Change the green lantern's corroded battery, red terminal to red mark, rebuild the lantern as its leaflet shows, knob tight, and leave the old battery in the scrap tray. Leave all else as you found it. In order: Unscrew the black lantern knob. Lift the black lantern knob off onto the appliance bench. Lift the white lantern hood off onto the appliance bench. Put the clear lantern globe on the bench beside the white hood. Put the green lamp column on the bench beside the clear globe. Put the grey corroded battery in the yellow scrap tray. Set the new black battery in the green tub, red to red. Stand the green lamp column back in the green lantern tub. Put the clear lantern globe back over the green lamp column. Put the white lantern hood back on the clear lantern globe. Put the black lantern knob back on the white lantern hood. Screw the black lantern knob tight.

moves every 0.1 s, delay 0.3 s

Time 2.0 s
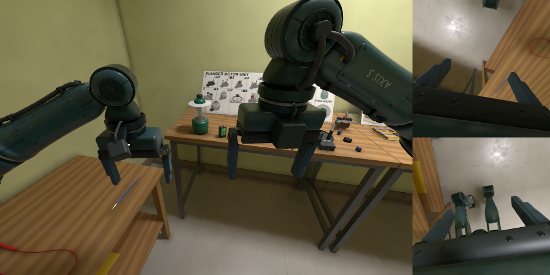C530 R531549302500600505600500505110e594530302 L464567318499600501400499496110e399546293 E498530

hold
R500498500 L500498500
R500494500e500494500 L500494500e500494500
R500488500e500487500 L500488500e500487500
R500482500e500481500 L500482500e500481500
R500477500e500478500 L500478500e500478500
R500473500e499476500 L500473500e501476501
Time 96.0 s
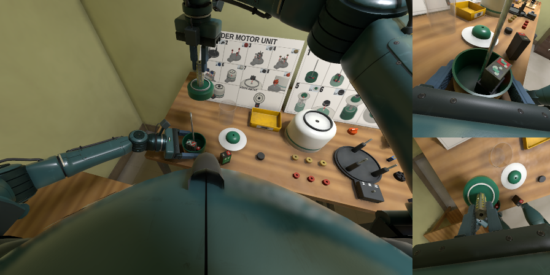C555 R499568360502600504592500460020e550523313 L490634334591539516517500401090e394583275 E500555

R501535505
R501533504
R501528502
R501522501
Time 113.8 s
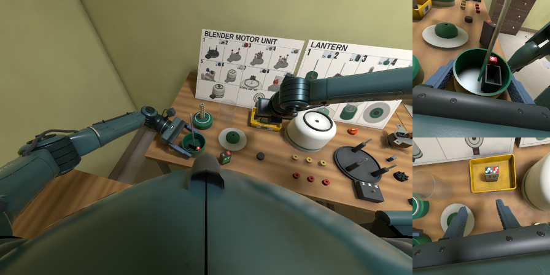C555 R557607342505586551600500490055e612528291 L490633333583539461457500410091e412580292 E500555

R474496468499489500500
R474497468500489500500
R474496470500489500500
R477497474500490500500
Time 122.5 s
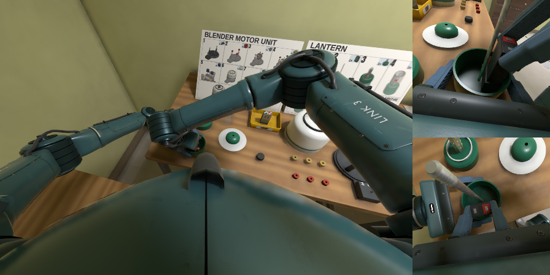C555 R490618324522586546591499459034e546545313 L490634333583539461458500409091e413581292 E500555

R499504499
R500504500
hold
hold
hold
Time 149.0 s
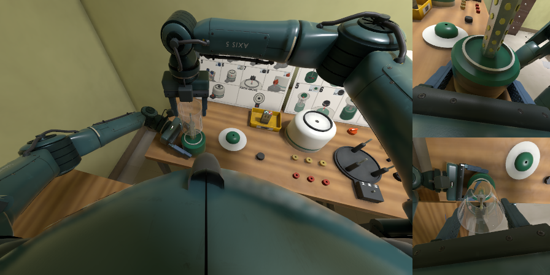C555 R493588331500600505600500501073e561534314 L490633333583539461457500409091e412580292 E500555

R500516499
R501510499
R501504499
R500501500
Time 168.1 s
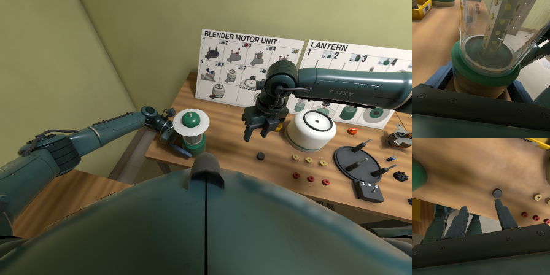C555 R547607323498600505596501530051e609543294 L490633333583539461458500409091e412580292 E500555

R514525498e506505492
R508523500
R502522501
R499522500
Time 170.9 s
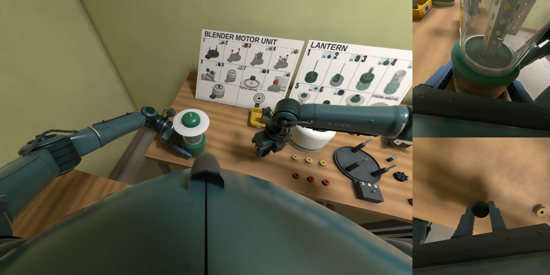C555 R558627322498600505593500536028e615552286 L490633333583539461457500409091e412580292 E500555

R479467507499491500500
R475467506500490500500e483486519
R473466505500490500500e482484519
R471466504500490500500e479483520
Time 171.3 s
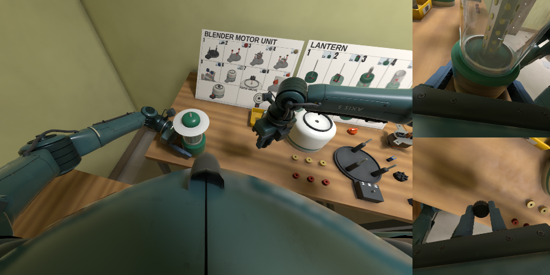C555 R555614323498600504592500539028e615546288 L490633333583539461457500409091e412580292 E500555

R470466505500490500500e476485520
R470466506500490500500
R470467507500489500500
R471468506500489500500
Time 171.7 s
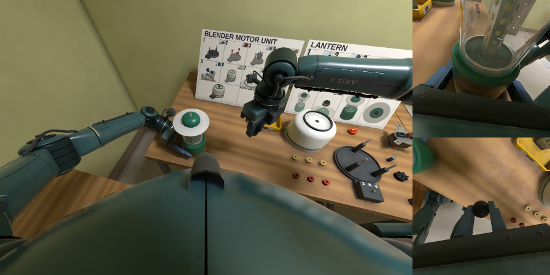C555 R541597326497600504584500554028e607539296 L490633333583539461457500409091e412580292 E500555

R471468506500490500500
R471474506500492500500
R470482506500493500500
R469491505500493500500
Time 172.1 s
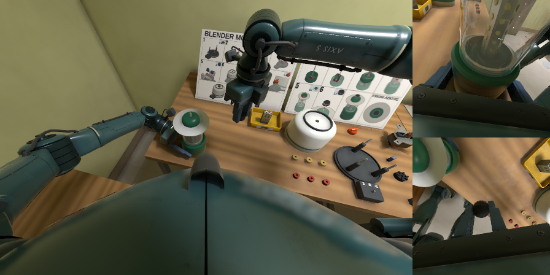C555 R528583330497600503574500567028e597533304 L490633333583539461457500409091e412580292 E500555

R468497504500494501500
R468500503501495501500
R467500502501495500500
R467499502500495500500
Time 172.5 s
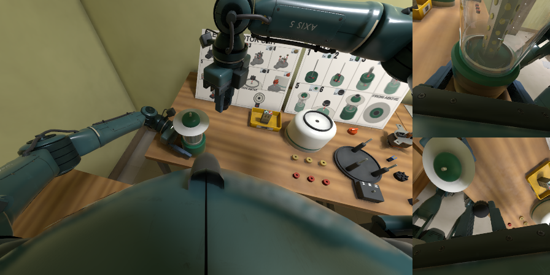C555 R517576332497600503567500574028e584529309 L490633333583539461457500409091e412580292 E500555

R468499503500495500500
R473501503500495501500
R479503503500496501500
R487507502
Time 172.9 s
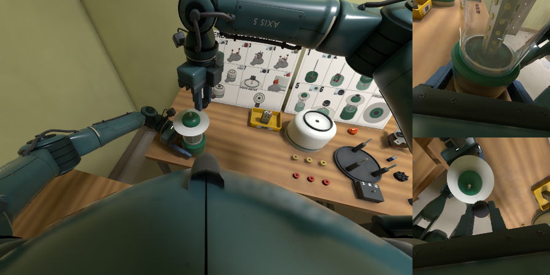C555 R500575334497600502561500580028e571529313 L490633333583539461457500409091e412580292 E500555

R494510501501499500500
R499512501
R501511501500500500500
R501509500
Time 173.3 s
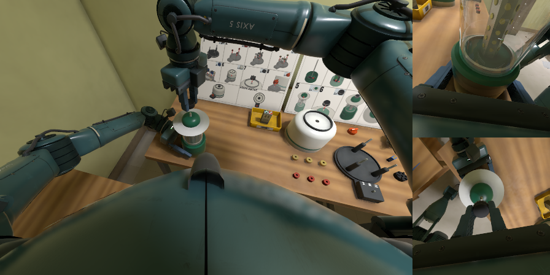C555 R492578335496600502557501582028e561529314 L490633333583539461457500409091e412580292 E500555

R500506500
R500503500
hold
hold
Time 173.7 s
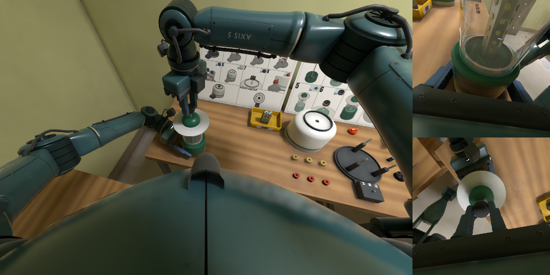C555 R492582335496600502556500583028e561532314 L490633333583539461457500409091e412580292 E500555

R500501500
R500502501
R500503501
R500503500
R500503500
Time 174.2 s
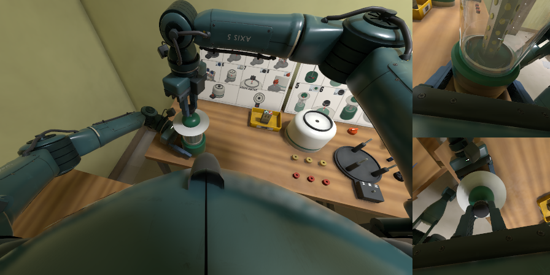C555 R492583335496600502556500583028e561532314 L490633333583539461457500409091e412580292 E500555

R501504500
hold
hold
hold
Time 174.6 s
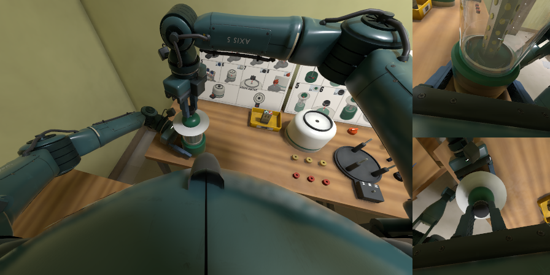C555 R492584335496600502556500583028e561533314 L490633333583539461457500409091e412580292 E500555

R499501500
R499503500
R499504500
R500504501
R500503501
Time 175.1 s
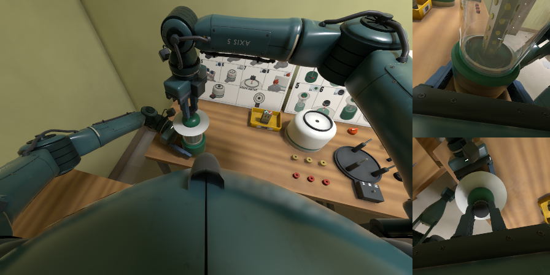C555 R492585335496600502556500583028e561533314 L490633333583539461457500409091e412580292 E500555

R500503501
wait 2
R500503501500507500500
R500503501500514500500
R500503501500521500500
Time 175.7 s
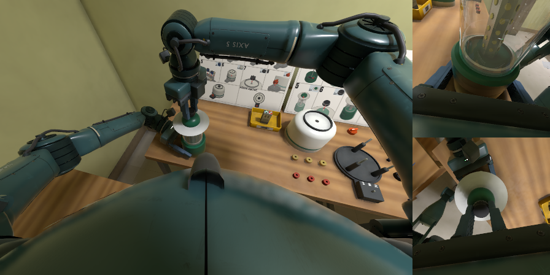C555 R492586336496600502556500583028e561534314 L490633333583539461458500409091e412580293 E500555

R500503501500527500500
R500503500500533500500e500497500
R499503500500538500500
R499503500500540500500
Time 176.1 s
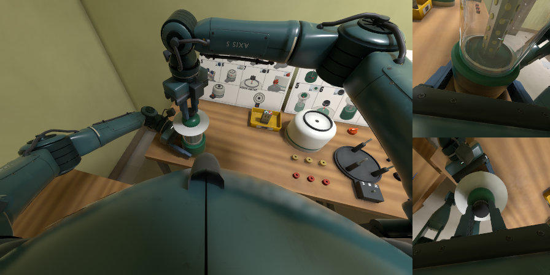C555 R493586335497600503570500571028e561534314 L490633333583538461458500409091e412580293 E500555

R499503501500541500500
R500503501500541500500
R500503501500541500500
R500503501500541500500
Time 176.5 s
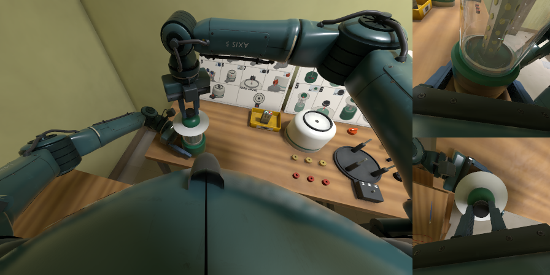C555 R493586332499600504597500525028e561533314 L490633333583538461457500410091e412581293 E500555

R500503501500541500500
R500503500500541500500
R501503500500541500500
R501504501500541500500
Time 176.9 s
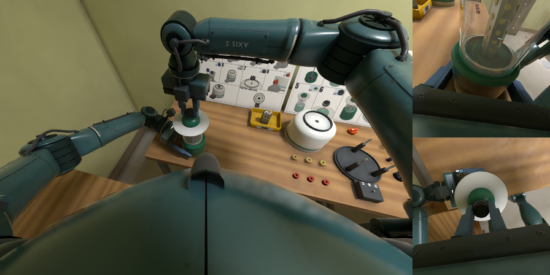C555 R492586330501600504596500473028e561533314 L490633333583538461457500410091e412580293 E500555

R500504500500541500500
R501504500500540500500
R501503500500540500500
R501503500500541500500
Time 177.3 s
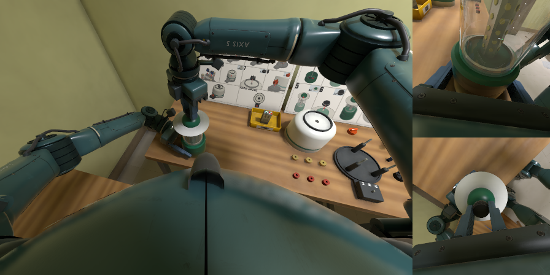C555 R490586328503600503564500423028e561533314 L490633333583539461457500410091e412580293 E500555

R501503500500541500500
R501503500500541500500
R501503500500541500500
R501502500500541500500
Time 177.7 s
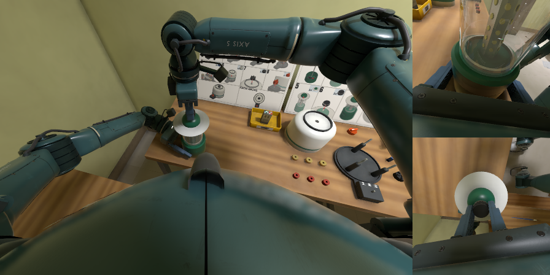C555 R487586328505600500503500400028e561532314 L490633333583539461457500410091e412580293 E500555

R501502500500541500500e499496500
R501502500500541500500
R501502500500541500500
R501503500500541500500
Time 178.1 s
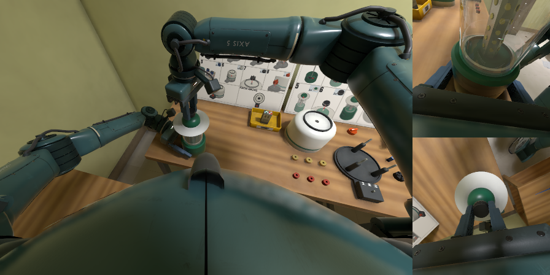C555 R484586330504600498446500416028e561532314 L490633333583539461457500410091e412580293 E500555

R501503500500541500500
R501503500500541500500
R501502500500540500500
R501502500500540500500
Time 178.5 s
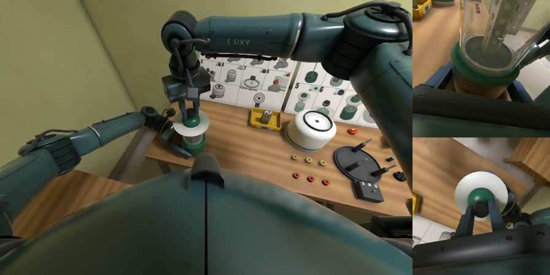C555 R483586332502600496408500462028e561530314 L490633333583539461457500410091e412580292 E500555

R500502500500541500500
R500502500500541500500
R500502499500541500500
R500502499500541500500
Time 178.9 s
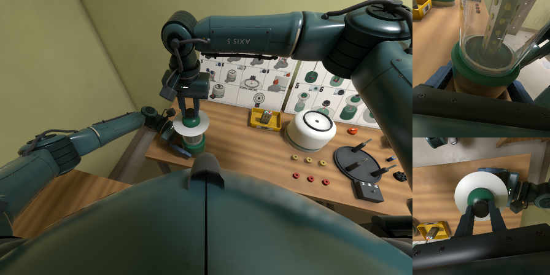C555 R484586335499600496402500520028e561530314 L490633333583539461457500410091e412580292 E500555

R500502499500541500500
R500502500500541500500
R500502500500539500500
R499503500500532500500
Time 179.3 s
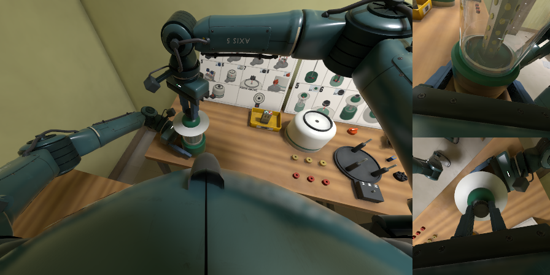C555 R486586337497600497431500572028e561529314 L490633333583539461457500410091e412580292 E500555

R499503499500523500500
R499503500500513500500
hold
hold
